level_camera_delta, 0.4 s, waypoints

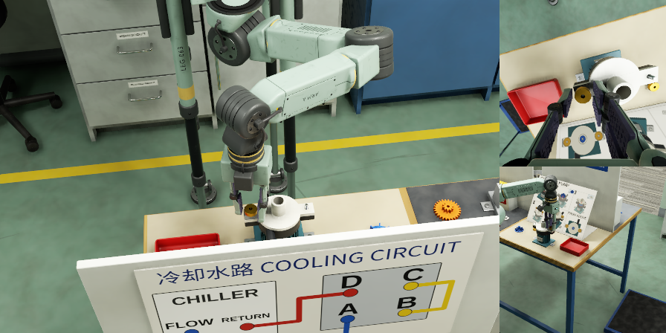R -49 994 811, 0 100 0, 99 0 -16, 33. Camera 1115, -4 73 68, 100 5 0

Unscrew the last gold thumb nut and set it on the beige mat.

R501499500500500500481
